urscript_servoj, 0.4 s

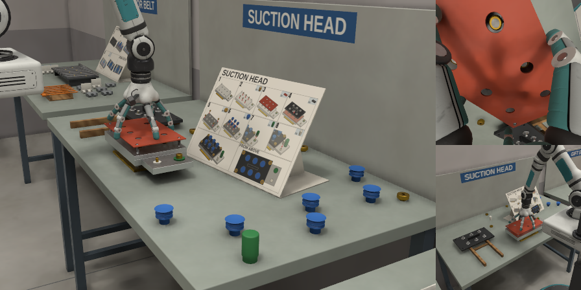R joints -2 36 124 13 20 -97, 474 34 95, 0 8 -100, 7 99 8, 158, tips 0 -118 127, 86 -26 146, 69 95 130, -69 94 130, -86 -26 146. Torso joints 783. Base. Camera -127 -1330 526, 51 80 -31, 84 -54 0
servoj([-0.0314, 0.6256, 2.1688, 0.2330, 0.3510, -1.6843])
rq_move(0)
set_thumb([0.000, -0.118, 0.127])
set_index([0.086, -0.026, 0.146])
set_middle([0.069, 0.095, 0.130])
set_ring([-0.069, 0.094, 0.130])
set_little([-0.086, -0.026, 0.146])
set_torso([0.783])
set_base([0.000, 0.000, 0.0000])

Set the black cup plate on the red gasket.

servoj([-0.0319, 0.6552, 2.1593, 0.2454, 0.3304, -1.6977])
set_index([0.072, -0.024, 0.150])
set_middle([0.069, 0.095, 0.129])
set_ring([-0.069, 0.095, 0.129])
set_little([-0.072, -0.024, 0.150])
